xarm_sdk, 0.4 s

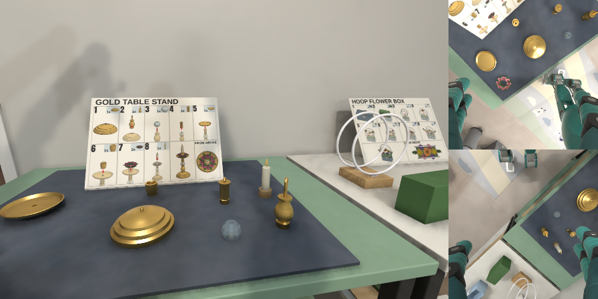R 438 30 488, 0 0 -100, 0 100 0, 126, tips 0 -75 146, 12 74 147, -12 74 147. L 392 465 500, 0 0 -100, 0 -100 0, 126, tips 0 75 145, 12 -74 147, -12 -74 147. Base. Camera 188 48 293, 82 50 -26, 52 -85 0
right.set_servo_cartesian([438.4, 30.4, 487.8, 179.8, -0.1, 179.9])
right.set_gripper_position(850)
right.move_thumb(0.0, -74.9, 145.6)
right.move_index(11.5, 73.6, 146.7)
right.move_middle(-11.5, 73.6, 146.7)
left.set_servo_cartesian([392.4, 464.9, 500.0, -179.8, -0.1, 0.0])
left.set_gripper_position(850)
left.move_thumb(0.0, 75.1, 145.4)
left.move_index(11.5, -74.1, 146.5)
left.move_middle(-11.5, -74.1, 146.5)
base.move(0.0, 0.0, 0.0)

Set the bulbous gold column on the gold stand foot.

right.set_servo_cartesian([438.5, 30.7, 487.5, 179.8, -0.1, 179.9])
left.set_servo_cartesian([392.6, 465.3, 499.6, -179.8, 0.0, 0.0])
base.move(65.2, -48.8, 4.7)
